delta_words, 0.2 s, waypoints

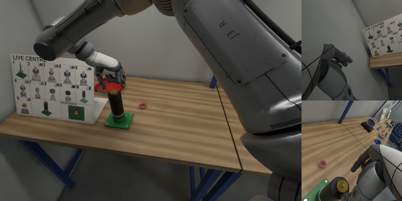R -149 340 478, 0 100 -1, 99 0 13, 35, tips 13 16 134, 16 86 135, 7 47 81, -11 43 71. L -628 59 118, 0 100 0, 34 0 -94, 104, tips 9 10 133, 25 -112 135, 7 -113 135, -11 -113 131. Base. Head -20 41. Camera 559, 0 66 75, 100 0 0

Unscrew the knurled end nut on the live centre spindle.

R down 21 away 1 cw 14 close 1t500501500m500500500r500500500 L right 0 tipaway 0 B500500500
